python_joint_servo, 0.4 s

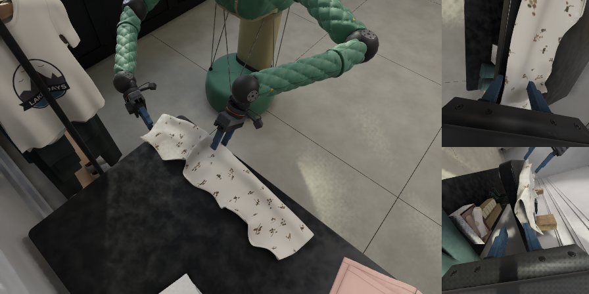R joints 70 5 -73 59 123 -29 30, 981 320 816, 24 94 -23, 5 22 97, 34. L joints 82 70 -78 92 74 -63 -66, 893 592 865, 55 0 -84, 84 0 55, 51. Torso joints 488. Camera 1302 955 1680, -41 -36 -84, -68 74 2
right.servo_j([1.229, 0.079, -1.272, 1.036, 2.140, -0.502, 0.524])
right.gripper.move(0.034)
left.servo_j([1.434, 1.215, -1.368, 1.599, 1.289, -1.099, -1.147])
left.gripper.move(0.051)
torso.move(0.488)

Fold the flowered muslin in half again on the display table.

right.servo_j([1.229, 0.079, -1.272, 1.037, 2.139, -0.502, 0.524])
left.servo_j([1.415, 1.234, -1.369, 1.626, 1.272, -1.069, -1.130])
left.gripper.move(0.016)
